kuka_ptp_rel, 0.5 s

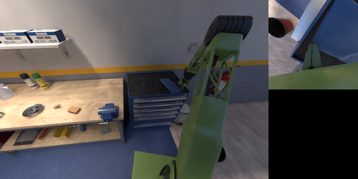R joints 15 44 104 0 33 9, 828 -212 968, 0 0 -100, 41 91 0, 0. Torso joints 724. Base. Head 8 42. Camera 23 206 1652, 74 10 -67, 14 -99 0

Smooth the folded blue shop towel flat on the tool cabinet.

PTP_REL {A1 0.41, A2 0.39, A3 0.26, A4 0.00, A5 -0.65, A6 -0.41}
